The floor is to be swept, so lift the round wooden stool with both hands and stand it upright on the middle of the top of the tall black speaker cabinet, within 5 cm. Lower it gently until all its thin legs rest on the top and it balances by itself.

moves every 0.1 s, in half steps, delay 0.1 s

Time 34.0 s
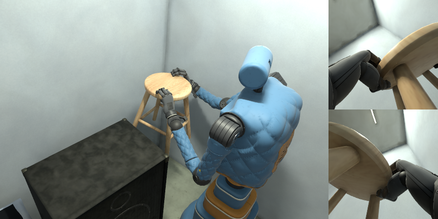C540 R524744625404487475512401507026t515521624i525562623m506563623r486563620e608762577 L504739570450514585500599484026t516482624i525440623m506438622r486439621e557781459

R494426509500504502500e509498516 L489424512498504500500
R492410509500504502500e509496524 L485408513500504500500
R490400508500506502500e507490524 L481398514500506500500
R491394506500506502500 L479392512500506500500
R489394504500506502500 L480392508500506500500
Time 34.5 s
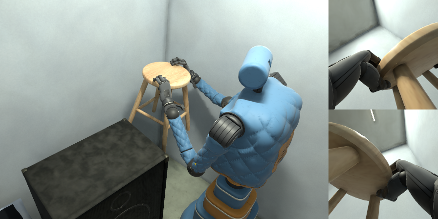C540 R521724629403487479512401507026t515521624i525562623m506563623r486563620e610761582 L499718575454514588500599484026t516482624i525440623m506438622r486439621e548776472

R487396501500506502500 L478394506500506500500
R486394497500506502500 L475394503500506500500
R485394493500508502500 L474394499498506500500
R484394488500508502500e476472515 L473394494500506502500e415442523
R483396482500508502500e485470523 L472394488500506502500e396432498
